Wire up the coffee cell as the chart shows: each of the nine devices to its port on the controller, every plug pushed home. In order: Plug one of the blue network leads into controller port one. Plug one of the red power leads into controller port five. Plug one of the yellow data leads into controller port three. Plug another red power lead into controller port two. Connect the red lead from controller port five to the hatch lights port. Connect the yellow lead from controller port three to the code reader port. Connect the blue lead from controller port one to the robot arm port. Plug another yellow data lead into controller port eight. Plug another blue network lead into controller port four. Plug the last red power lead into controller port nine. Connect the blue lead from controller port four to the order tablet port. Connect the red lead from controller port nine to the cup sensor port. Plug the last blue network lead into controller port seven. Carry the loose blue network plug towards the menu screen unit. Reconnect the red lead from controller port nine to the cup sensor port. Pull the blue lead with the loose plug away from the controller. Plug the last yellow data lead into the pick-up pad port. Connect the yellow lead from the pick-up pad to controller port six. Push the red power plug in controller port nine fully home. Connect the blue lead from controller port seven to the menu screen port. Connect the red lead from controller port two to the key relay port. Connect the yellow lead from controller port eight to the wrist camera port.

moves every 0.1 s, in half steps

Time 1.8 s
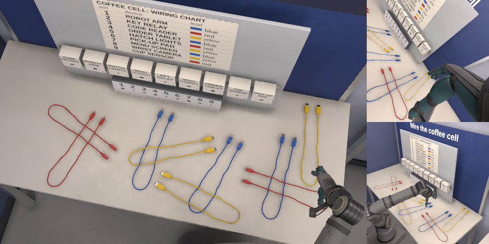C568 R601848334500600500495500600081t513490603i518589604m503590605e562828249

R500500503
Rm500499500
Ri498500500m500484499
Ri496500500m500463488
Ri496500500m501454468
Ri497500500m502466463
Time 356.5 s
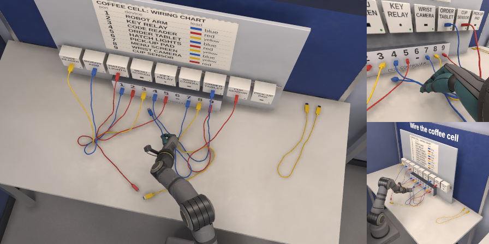C568 R478922403459570558581500558000t514536606i514544606m505538554e508836312

R463460436500530500500t500511496i502491497
R460470431500536500500t500513496i502490497
R459474428500538500500t500514495i502489496m500500499
R460478427498538499500t499515495i501488496
R463484424498536499500t500516494i502488495
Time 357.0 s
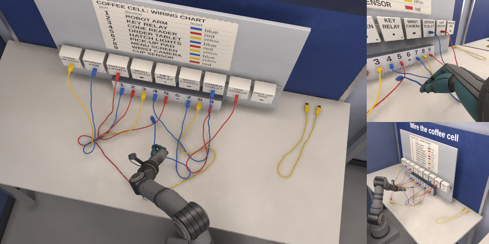C568 R470915389474570566593500537000t514536606i514543606m505537554e503833306

R467494422498536499500t500517494m500501499
R475504421500534500500i502487495
R481512420500532500500
R487518425500528500500
R490520431500522500500
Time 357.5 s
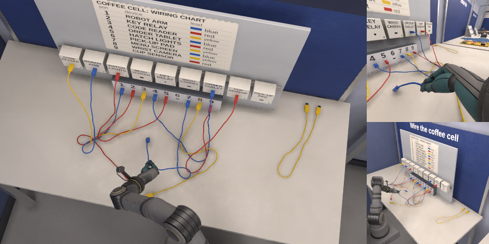C568 R465916372490570570599500514000t514538605i518544606m505538553e497835304

R496520446500518500500
R498514463500512500500t500514495i498488495
Rt499510497i497491497
Rt499508497i497493497m500499501
R501500498m500499502
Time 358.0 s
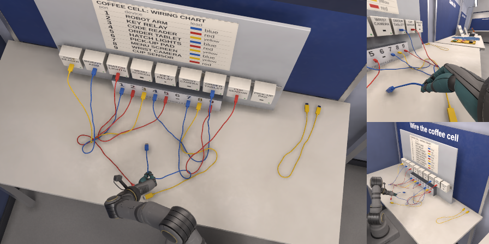C568 R465919364496570571600500505000t512538605i515545606m505538553e494836304

hold
Rm500500502
hold
hold
R502516501
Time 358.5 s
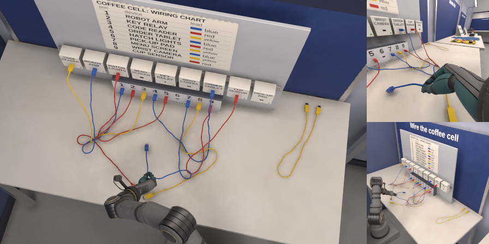C568 R465919364496570571600500505000t511538605i514545606m505537556e494836304

R500534500
R497552500
R497558500500502500500
R497550500
R499538502
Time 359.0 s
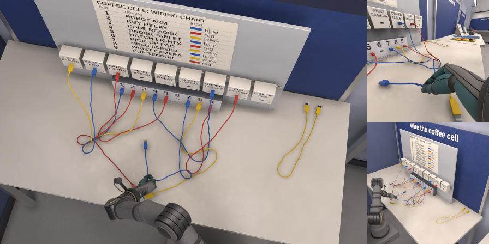C568 R464928364497571571600499505000t511538605i514545606m505537556e490841308

R500520500
hold
R500502500
hold
hold
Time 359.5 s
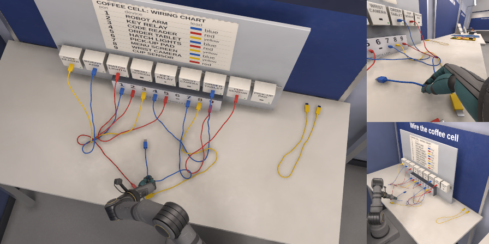C568 R464931364497570571600500504000t511538605i514545606m505537556e489843308

hold
Rt502506498i501494498m500499501
Rt502496500i500502500m500499503
Rt502486500i499511500m500500505
Rt502482500i499514500m500500505
Rt501485499i499513499m500499503
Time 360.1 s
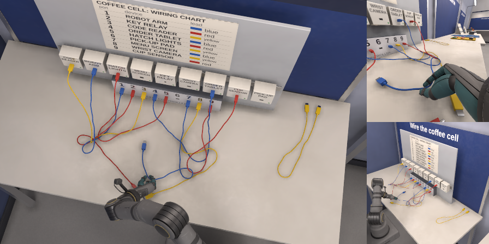C568 R463931364497571571600500504005t513527605i513553606m505537561e489843308

Rt500492499i499506499m500500502
Ri499502500
hold
R503488500
R501472498
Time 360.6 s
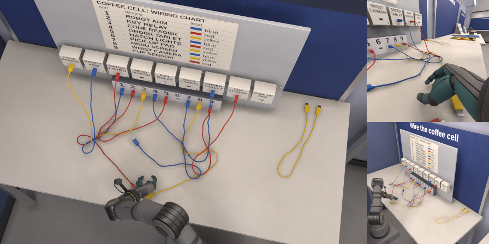C568 R463931364497571571600500505016t513520604i512559605m505537563e489843308

R501452496499498502500
R501440496
R501442496
R501454496
R501470498
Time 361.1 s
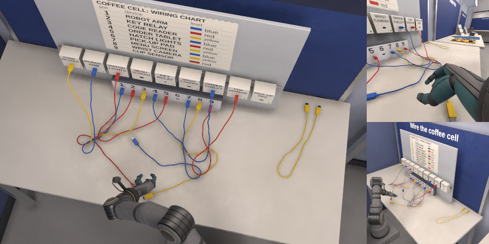C568 R463920363496571570600500506016t513519604i512559605m505537563e493837304

hold
hold
hold
hold
R510478480
R525460464
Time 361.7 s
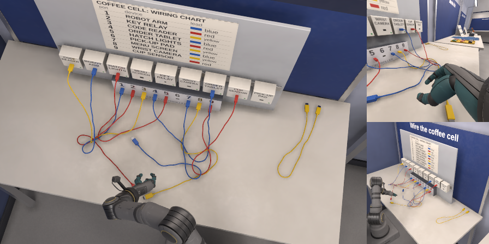C568 R463918362496571570600500505016t513519604i512559605m505537563e494835303

R562454465500502500500
R599466480503506500500
R626482501
R635496515503508500500
R637502522
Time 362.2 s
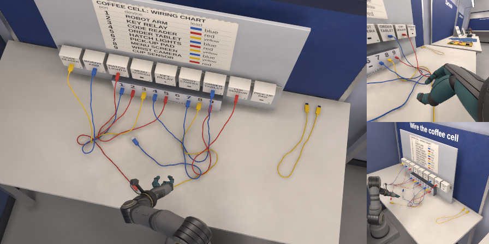C568 R483912359498570572600500503016t513519604i512559605m505537563e505826294

R637504525503508500500
R637504525503508500500
R637506525503508500500
R637506525503506500500
R637506525503506500500
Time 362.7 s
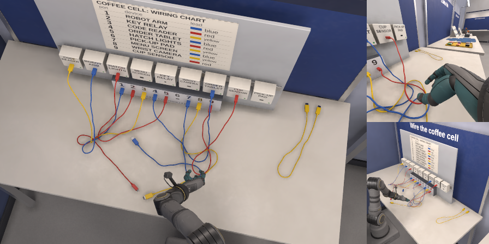C568 R509913364501568573600500498016t513519604i512559605m505537563e514822289

R637506525503506500500
R637506525503508500500
R637506525503508500500
R636506526
R636506526503506500500
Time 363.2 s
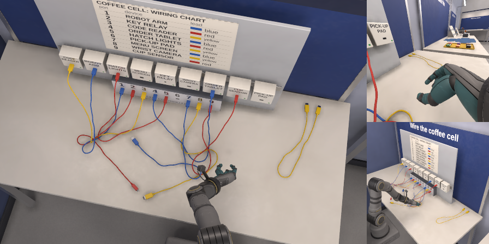C568 R541914371505567574600500493016t513519604i512559605m505537563e520822290

R636506526503506500500
R636504526504508498500
R636504526
R636504526503506500500
R632506526503506500500
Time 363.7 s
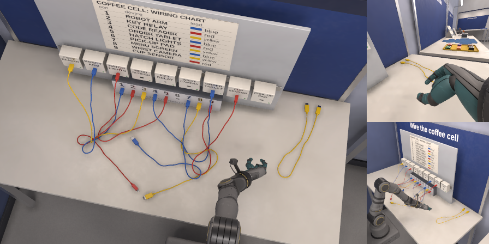C568 R570915376508566575599500489016t513519604i512559605m505537563e527825297

R613504521503506500500
R585502517
R550500511
R524500505
hold
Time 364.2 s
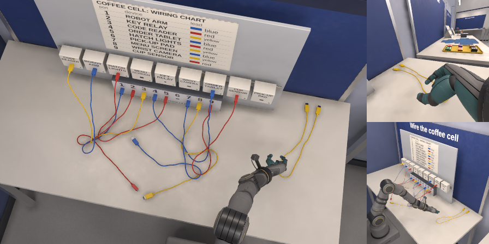C568 R586916380510565576599500486016t513519604i512559605m505537563e532828302

hold
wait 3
R499500502
hold
R499500502
hold
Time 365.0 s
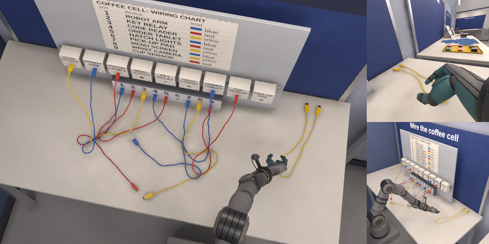C568 R586916380510565576599500486016t513519604i512559605m505537563e532828302

hold
R500500500 B502496500
B507485500
B513471500
B518459500
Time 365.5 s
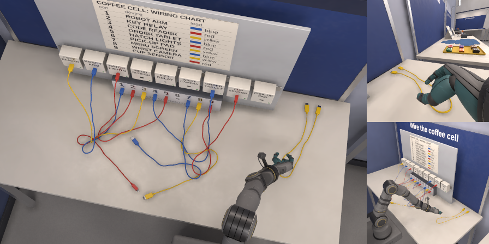C568 R595916382511565576599500486016t513519604i512559605m505537563e538828304

B521453501
B521454501
B517461500
B511474500
B505489500
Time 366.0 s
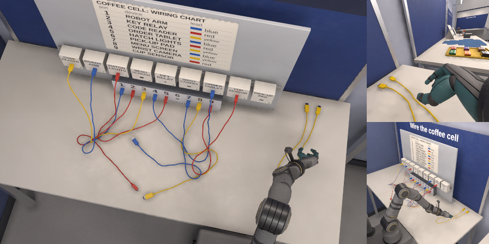C568 R617917386510565576599501486016t513519604i512559605m505537563e561828308

hold
hold
hold
hold
hold
R502500504
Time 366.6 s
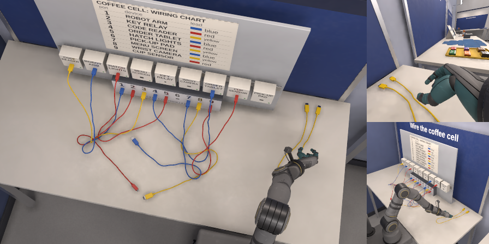C568 R616916386510565576599500486016t513519604i512559605m505537563e561828309

R506500528
R515502557
R521504591
R525506612
R528510625
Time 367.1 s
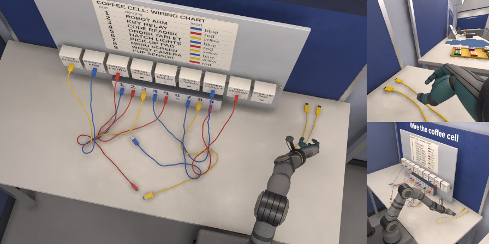C568 R619917399510565575599500486016t513519604i512559605m505537563e562833317

R528514628
R525524615501500498500
R520534599
R514538567
R508534539
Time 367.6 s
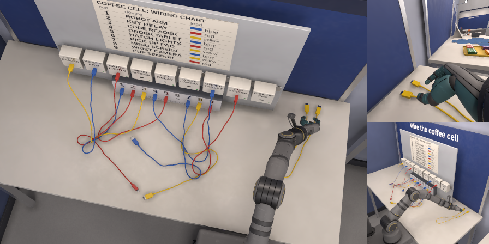C568 R623922421511565575599500486016t513519604i512559605m505537563e564849331

R504522518
hold
hold
hold
hold
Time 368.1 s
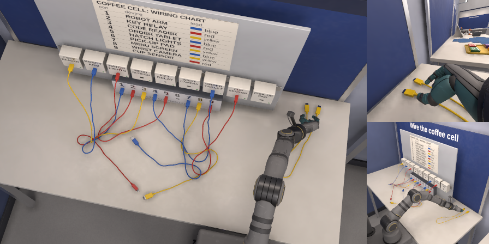C568 R624925424511564576599500486016t513519604i512559605m505537563e565853333

R504504518502498501500
R508508536502496501500
R510518553502494501500
R510526556500494500500
R509534545500494500500
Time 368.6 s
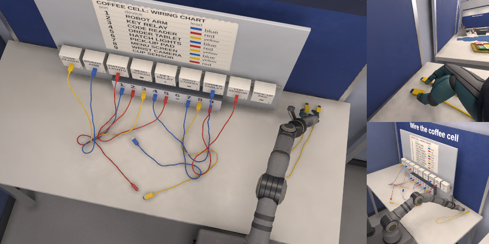C568 R625929433508564576599500489016t513519604i512559605m505537563e568860336

R507536530
R505532516
R502524507
R500512503
hold
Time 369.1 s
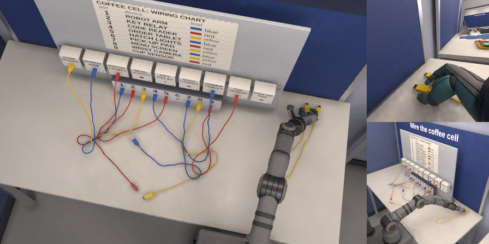C568 R626934436507564576600500490016t513519604i512559605m505537563e570868338

hold
Ri500499500
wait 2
Rt500504501i500494500
hold
Ri500494499
Rt500505500i501494500
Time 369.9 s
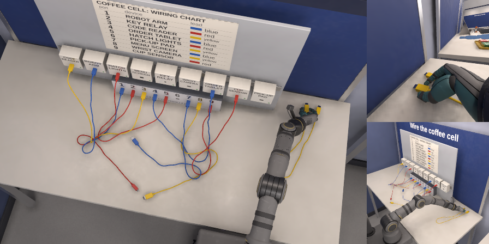C568 R626934436507564576600500491010t513523605i513553605m505537563e570868338

Rt499506500i500495500
Rt499506499i500495500
Ri500496498
Rt501510496i502490496m500500498
Rt501514495i503486494m500500497
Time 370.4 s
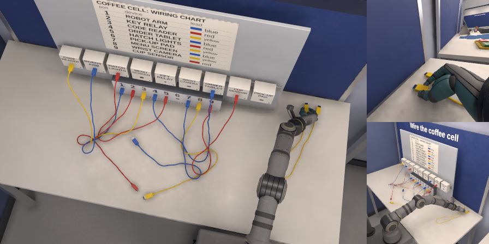C568 R625934436507564576600500491006t514526605i513550605m505537562e570868338

Rt500509497i501492497
Rt500507498i501494498m500500497
Ri500494498
Rm500500497
hold
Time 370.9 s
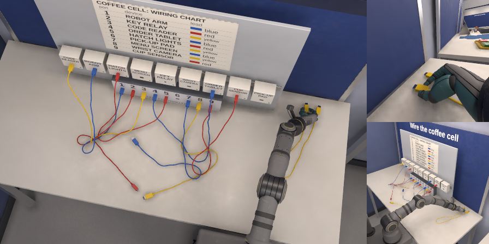C568 R626934436507564576600500490006t514526604i513551605m505537557e570868338

hold
R500474487m500500498
R495448471
R488430440
R483432411t500508498i501492498m500501498
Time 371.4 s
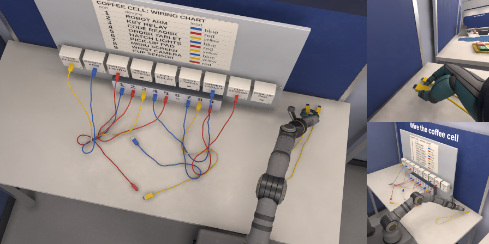C568 R624926430507564577600500491006t513526604i513551605m505537555e568859335

R478446387t500509497i501491497
R475462375t501511497i502489497
R473476371t501513497i502488496m500500499
R470482368t501514496i502486495
R470484368t502515495i503485494
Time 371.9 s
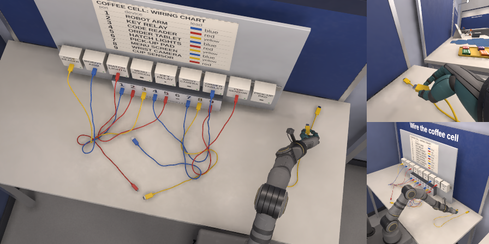C568 R619919404508564577600500490006t513526604i513551605m505538553e563838321

R470482368
R465482372
R457480379
R435474397499502502500
R413468423499504502500
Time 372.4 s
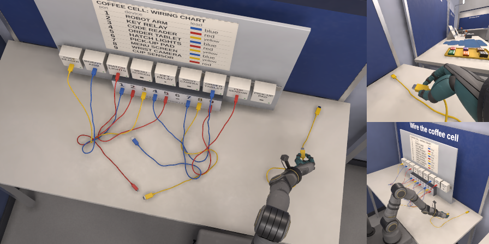C568 R610914378508564577599500490005t513526604i515550605m505538553e560825303

R394462461500506500500
R384458494500508500500
R379454516498508499500
R378450525497508500500
R381444527497508500500
